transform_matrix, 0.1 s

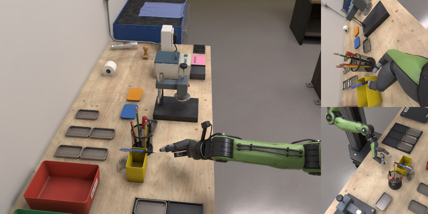R 578 -463 94, 97 7 -23, -8 -82 -57, 16, tips 15 25 124, 15 69 125, 7 43 74, -10 40 66. Camera 501 381 869, 9 -81 -58, -99 -11 0
matrix: 0.227 -0.082 0.970 0.578 -0.575 -0.816 0.066 -0.463 0.786 -0.573 -0.232 0.094; gripper: 0.016; thumb: 0.015 0.025 0.124; index: 0.015 0.069 0.125; middle: 0.007 0.043 0.074; ring: -0.010 0.040 0.066

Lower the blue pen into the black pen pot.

matrix: 0.227 -0.076 0.971 0.583 -0.583 -0.809 0.073 -0.460 0.780 -0.583 -0.228 0.089; thumb: 0.016 0.024 0.124; index: 0.015 0.068 0.125; middle: 0.007 0.043 0.073; ring: -0.010 0.040 0.065
